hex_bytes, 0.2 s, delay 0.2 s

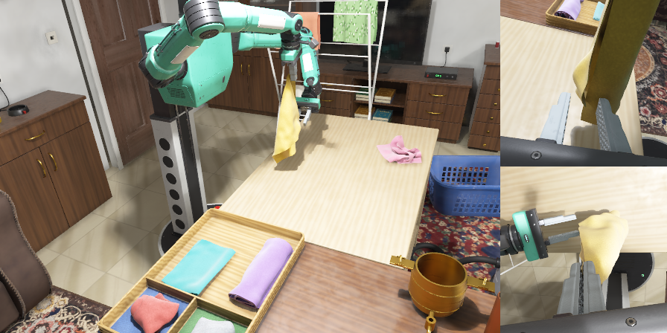R 134 473 1461, 8 98 19, -38 20 -90, 2. L 167 691 1526, -36 44 -83, -92 0 39, 29. Base. Camera 1668, -3 51 86, 100 7 0

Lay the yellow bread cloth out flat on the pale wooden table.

800800800800800800FFF800809863800800800BB7800800800
